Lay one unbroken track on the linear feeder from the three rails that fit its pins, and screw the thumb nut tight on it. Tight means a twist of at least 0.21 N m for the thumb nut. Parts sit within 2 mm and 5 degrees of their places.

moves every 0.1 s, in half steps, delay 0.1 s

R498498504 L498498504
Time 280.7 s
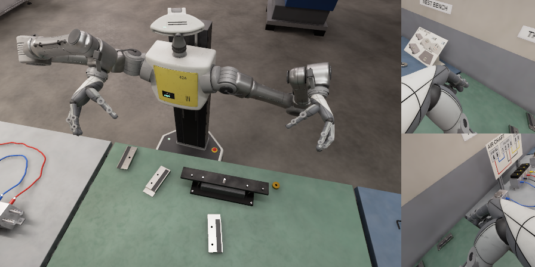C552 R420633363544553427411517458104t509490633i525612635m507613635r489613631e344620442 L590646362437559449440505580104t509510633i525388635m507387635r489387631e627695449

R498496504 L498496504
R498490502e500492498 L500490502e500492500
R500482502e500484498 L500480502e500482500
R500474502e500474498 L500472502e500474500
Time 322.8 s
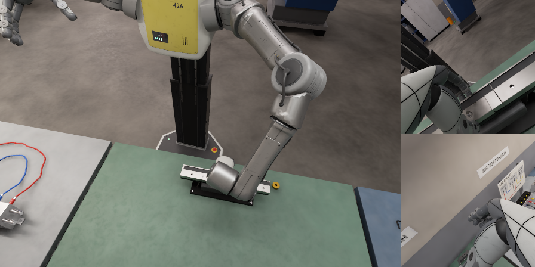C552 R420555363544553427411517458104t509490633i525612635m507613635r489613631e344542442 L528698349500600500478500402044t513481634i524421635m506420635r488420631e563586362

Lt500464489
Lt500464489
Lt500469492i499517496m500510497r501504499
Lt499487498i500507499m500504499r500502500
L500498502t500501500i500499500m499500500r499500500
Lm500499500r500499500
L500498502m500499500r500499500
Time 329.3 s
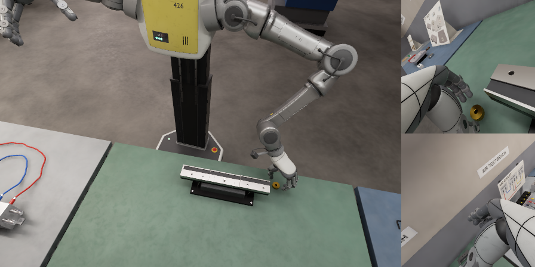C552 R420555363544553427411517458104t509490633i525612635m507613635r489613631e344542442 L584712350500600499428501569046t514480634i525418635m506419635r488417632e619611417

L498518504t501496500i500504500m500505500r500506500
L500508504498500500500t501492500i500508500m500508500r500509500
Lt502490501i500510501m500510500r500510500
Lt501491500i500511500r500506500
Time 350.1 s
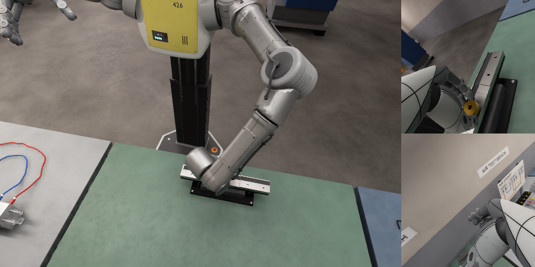C552 R420555363544553427411517458104t509490633i525612635m507613635r489613631e344542442 L527692346500600500434500425026t515471634i525428636m506429635r488434632e559584361

L502500502500384502500t500503500i500496500m500496500r500496500
L504500502500382502500m500498500
L504498502500382502500t500502500i500498500
L502498502498382502500r500496500e585508541
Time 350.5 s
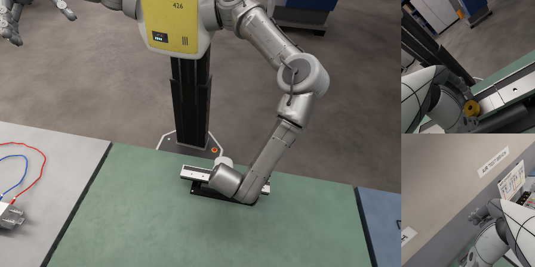C552 R420555363544553427411517458104t509490633i525612635m507613635r489613631e344542442 L527693346501600500511500401032t515473634i525425636m506426635r488430632e574589366

L502498502498384502500m500499500r500494500
L502498502500384502500
L500496502500382502500
L500496502498382502500
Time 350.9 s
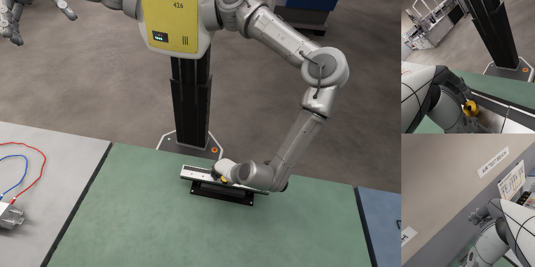C552 R420555363544553427411517458104t509490633i525612635m507613635r489613631e344542442 L527693346501600501580500440033t515474634i525425636m506425635r488425632e591588377

L500496504496382502500e571482560
L500498504496384502500
L500498504498382502500
L500496504498382502500
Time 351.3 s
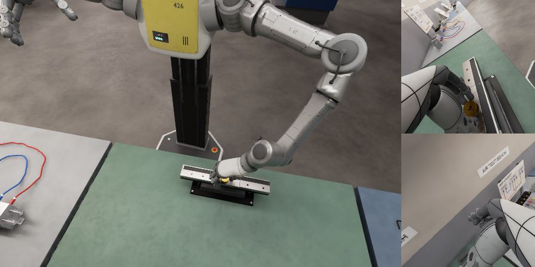C552 R420555363544553427411517458104t509490633i525612635m507613635r489613631e344543442 L527693346501600501598499519033t515474634i525425636m506425635r488424632e603584387

L498496504496384502500
L498496504496384500500
L498498504498384500500
L498498504498384498500
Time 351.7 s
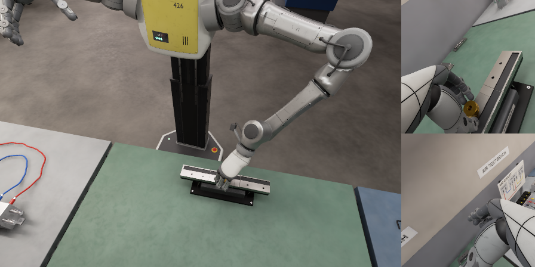C552 R420555363544553427411517458104t509490633i525612635m507613635r489613631e344543442 L527692346499600501552499585033t515474634i525425636m506425635r488424632e603585388

L500498504498384498500e450548454
L499498506498384496500i500502499m501499500r500501500
L497498506498412496500t500497500i500506499m501503500r500505500
L496498506498456496500t501496501i500506500m500504501r500506500
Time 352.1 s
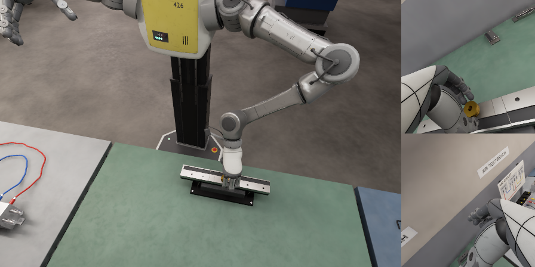C552 R420555363544553427411517458104t509490633i525612635m507613635r489613631e344542442 L527693346498600501474499597032t515474634i525426635m506425635r488425632e595594380

L498498504498486496500r500506500
Lt500501500i500499500m500505500
Lt501491498i499506499m500503499r500504500
L500498502500498500500t502476492i498514495m500506497
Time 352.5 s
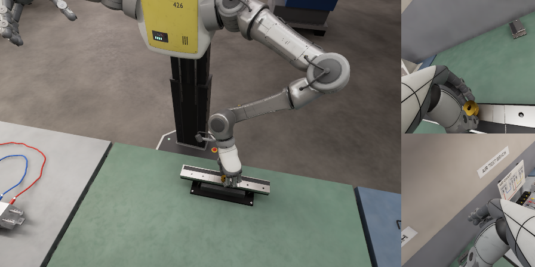C552 R420555363544553427411517458104t509490633i525612635m507613635r489613631e344542442 L527693346500600500463500593026t515471634i525429636m507429636r488432632e593596379

L500498502500526500500t503473491i498516495m500507497e511484507
L498498500500572500500t502476492
L498496500498606500500t502476492r500501500e553454543
L500496502498616502500t502473491i498516495m500507498
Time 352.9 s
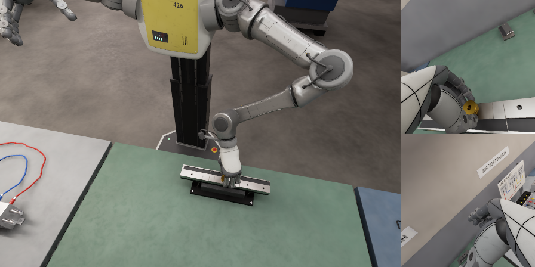C552 R420555363544553427411517458104t509490633i525612635m507613635r489613631e344542442 L527693346500600501493500600022t515469634i525431635m507431635r488434632e599590384

L500496502500618502500t503471489i498517494
L498496502500620502500t503470489i498518494m500507497e526464526
L498496502500618502500t502472490i498517494
L498496502502618500500t502474491i498515495m500506498
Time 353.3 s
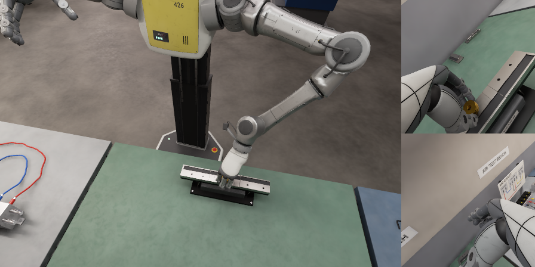C552 R421555363544553427411517458104t509490633i525612635m507613635r489613631e344543442 L527693346500600499569500573022t515469634i525431635m507431635r488435632e605584389

L498496502502618500500t502476492i498514495m500505498
L498498502502618500500t501478493i498514496
L498498502502618500500t501479493i499513496
L498498502502618500500t501480493m500505498
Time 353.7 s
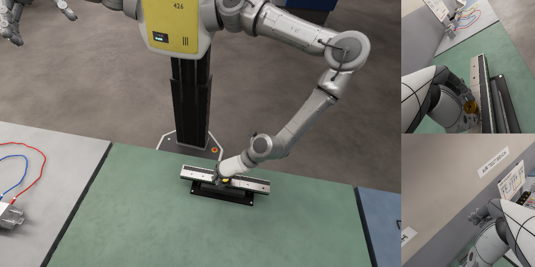C552 R420555363544553427411517458104t509490633i525612635m507613635r489613631e344543442 L527693346500600500600500498022t515469634i525431636m507431635r488435632e599586384

L498498502502618500500t501480494
L498498504500618500500t501480494
L498498504500618498500t501478493i497514495e403510436
L498496504500618498500t501478493
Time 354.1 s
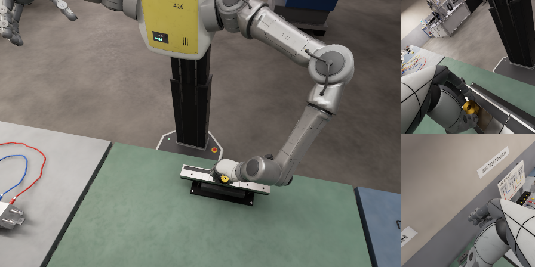C552 R420555362544553427411517458104t509490633i525612635m507613635r489613631e344542442 L527693346499600499566500425022t515469634i526431635m507430635r488435632e584589372

L498496504500618496500t501478493
L498498504500618496500t501477492m500506498
L498498504500618496500t501476492i498515495e405486460
L498496504500618498500t501476492
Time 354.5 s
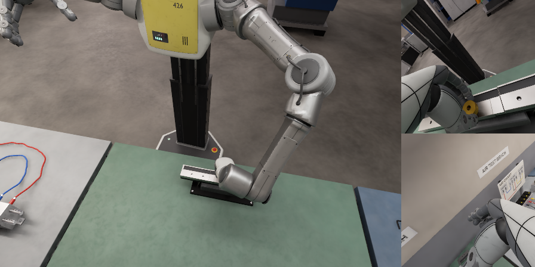C552 R420555363544553427411517458104t509490633i525612635m507613635r489613631e344542442 L527693346499600500490500401022t515469634i525431635m507431635r488435632e567588363

L498496504500618498500t501475492
L498498504500618496500t501476492
L498498504500590496500t501476492
L500496504500546498500t501477492
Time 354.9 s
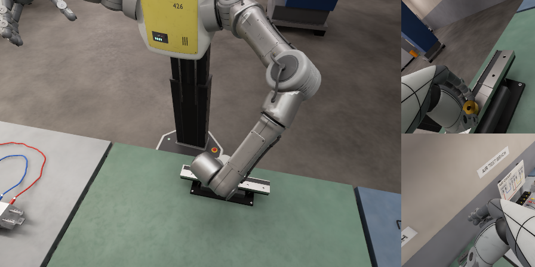C552 R420555363544553427411517458104t509490633i525612635m507613635r489613631e344542442 L527693346499600500420500439022t515468634i525431635m507431635r488435632e556582360

Lt501477492i498514495
L500498504t501478493
Lt501479493i498513496m500505498
Lt500490497i499506498m500503499
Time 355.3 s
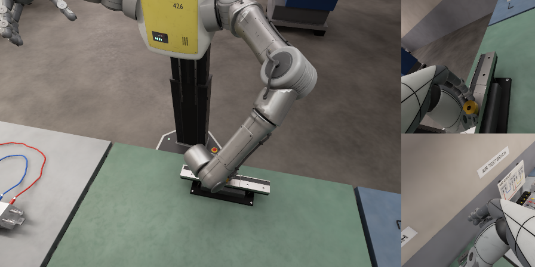C552 R420555363544553427411517458104t509490633i525612635m507613635r489613631e344542442 L527693346500600500414500448022t515468634i525431635m507430635r488435632e555581360

L500498504500502500500t500501500i500500501m500501500
L500498504500476500500i500499500m500499500r500499500
L500498504500430500500e520524506
L500498502498396500500t500500499i500500499m500499500r500498500
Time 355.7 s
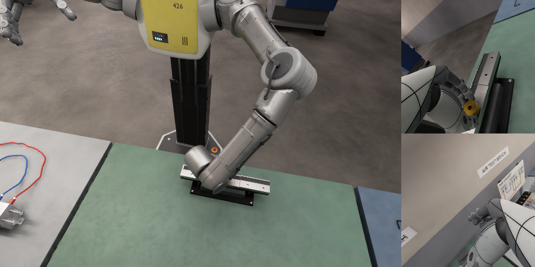C552 R420555363544553427411517458104t509490633i525612635m507613635r489613631e344542442 L527693346500600500427501432026t515471634i525429636m507429635r488434632e557583360

L502498500498384500500t500501500i500499500m500498500r500498500
L504500502500382502500t499503500i500497500m500496500r500496500
L504500502500382502500t499504500e572524528
L502498502500382502500t500502500
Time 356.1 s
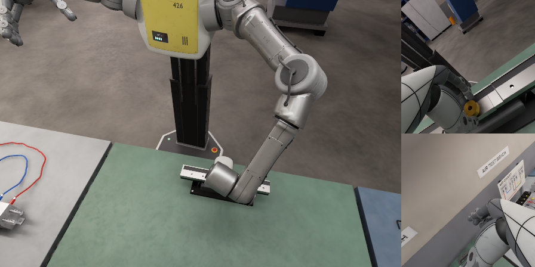C552 R420555363544553427411517458104t509490633i525612635m507613635r489613631e344542442 L527693346501600500501500400032t515474634i525426636m507426635r488431632e570589365

L500496502498384502500r500497500
L500498502498382502500r500494500
L502498502498382502500
L502498502498382504500e583488557
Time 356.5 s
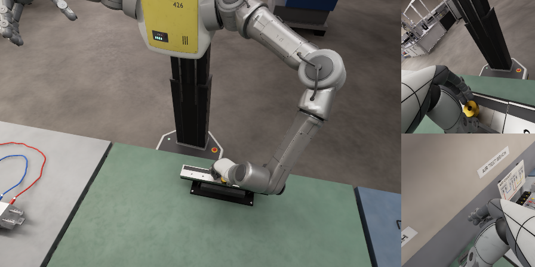C552 R420555363544553427411517458104t509490633i525612635m507613635r489613631e344542442 L527693346502600501574499433033t514474634i525425636m507425635r488425632e587589374

L500496502498384504500
L500496502498382502500
L500496502498382502500
L500498504498382502500
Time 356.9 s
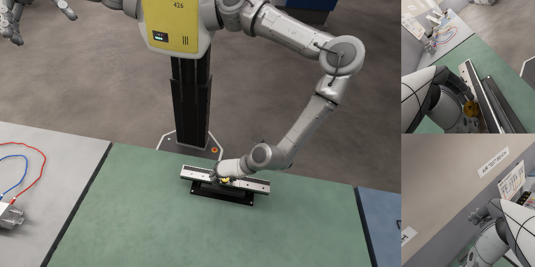C552 R420555363544553427411517458104t509490633i525612635m507613635r489613631e344542442 L527693346501600501600499509033t514474634i525425636m507425635r488424632e601585385

L500498504498382502500
L498496504496382502500
L498496504496384500500
L500498504498384500500e482524478
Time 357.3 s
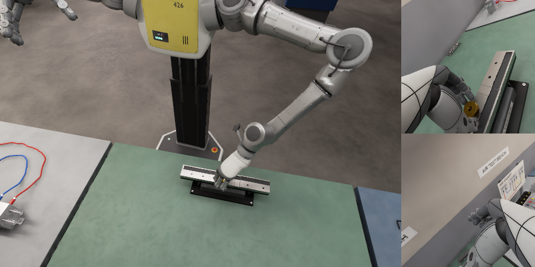C552 R420555363544553427411517458104t509490633i525612635m507613635r489613631e344542442 L527693345499600501561500579033t514474634i525425636m507425635r488424632e604584389

L500498504498382498500
L500498504498382498500
L497498506498384496500i499501500r500501500e436548444
L497498506498412496500t501497500i499505500m500504500r500505500
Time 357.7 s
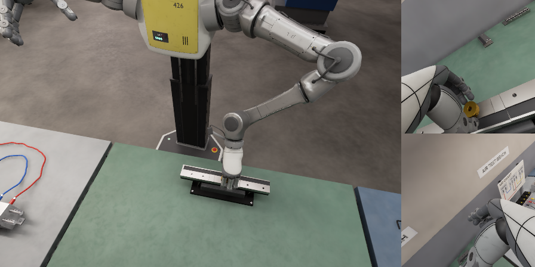C552 R420555363544553427411517458104t509490633i525612635m507613635r489613631e344542442 L527693346498600501482499598033t514474634i525426636m507425635r488424632e596592381

L498496504498456496500t501496500i500506500m500505500r500506500
L500498504498486496500t501496500i500506500m500505500r500506500
Lt501497501i500501500m500504500
L500498502500498498500t500494498i499505498m500502499r500504500
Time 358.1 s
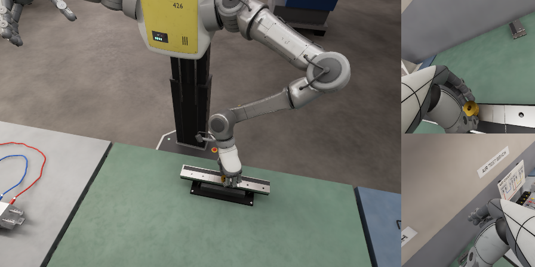C552 R420555363544553427411517458104t509490633i525612635m507613635r489613631e344542442 L527693346500600500463500593025t515471634i525430636m507430636r488432632e592595378

Lt502480493i498514495m500506497r500504500
L500498502500528500500t503469488i498520493m500509496
L500498502500572500500t503469488e540468529
L500496502500604500500t503468488i497519493m499509497
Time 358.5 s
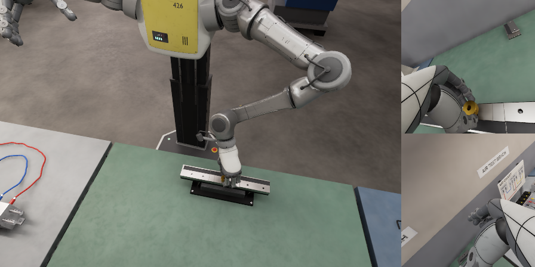C552 R420555363544553427411517458104t509490633i525612635m507613635r489613631e344542442 L527693346500600500483500599021t515469633i526432635m507431635r488435632e596592381

L500496502500616502500t503468487e551452542
L500498502500620502500t503470489m500508497
L500496500500620502500t502473490i498517494m501507497
L500496500500618502500t502476491i499515494m500506497
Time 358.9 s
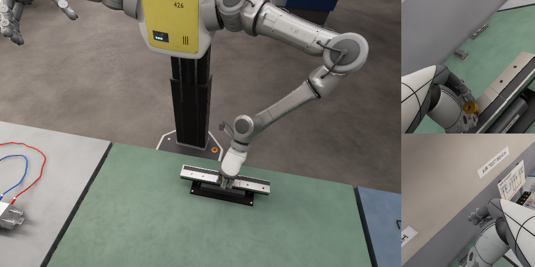C552 R420555363544553427411517458104t509490633i525612635m507613635r489613631e344542442 L527693346501600500561500579021t515469634i524432635m506431635r488435632e604584388

L500498502500618502500t501477492i499514495m500505498
L500498502502618502500t501479493i499513496
L500498502502618500500t501479493
L498498502502618500500t501479493
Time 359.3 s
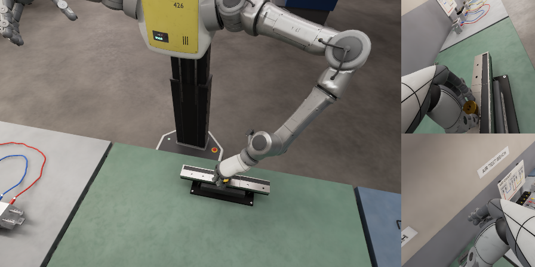C552 R420555363544553427411517458104t509490633i525612635m507613635r489613631e344542442 L527693346500600500600500508021t515469633i526432635m506431635r488435632e602585386

L498498502502618500500t501479493
L498496502502618500500t501478493i497514495m500506498
L498498502500618498500t501478493i497515495
L498498504500618498500t501478493
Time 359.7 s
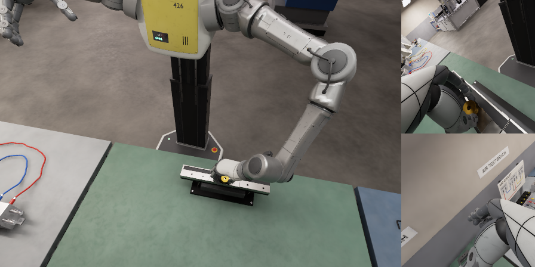C552 R420555363544553427411517458104t509490633i525612635m507613635r489613631e344542442 L527693346499600500573501432021t516468633i525432635m506431635r488435632e588589375

L498498504500618498500t501478493
L498498504500618496500t501478493
L498498502500618496500t501477492i498514495
L498498502500618496500t501477492
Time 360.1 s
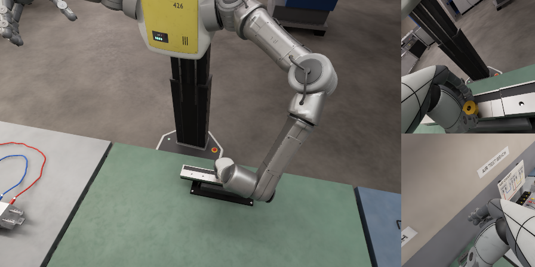C552 R420555363544553427411517458104t509490633i525612635m507613635r489613631e344542442 L527693346499600500500500400021t515469633i525432635m506431635r488435632e571589365

L498498504500618498500t501478493e415480467
L498498504500618498500t501478493
L498498504500618498500t501477492
L498498504498590498500t501477492
